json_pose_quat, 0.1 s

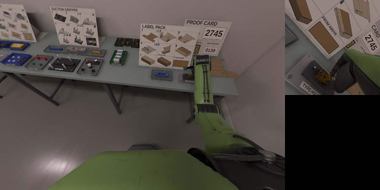R 650 -392 57, -7 -31 -95, 99 -17 -2, 5, tips 16 33 124, 16 62 125, 7 45 62, -10 43 56. Base. Head -1 58. Camera 119 -2 623, 53 -1 -85, -2 -100 0
{"arm": {"position": [0.650, -0.392, 0.057], "rotation": [0.097, 0.753, 0.639, -0.127], "gripper": 0.005, "thumb": [0.016, 0.033, 0.124], "index": [0.016, 0.062, 0.125], "middle": [0.007, 0.045, 0.062], "ring": [-0.010, 0.043, 0.056]}, "base": [0.000, 0.000, 0.000], "head": [-0.021, 1.014]}

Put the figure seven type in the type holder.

{"arm": {"position": [0.650, -0.392, 0.051], "rotation": [0.098, 0.753, 0.639, -0.126], "gripper": 0.000, "thumb": [0.018, 0.045, 0.121], "index": [0.018, 0.049, 0.121]}}
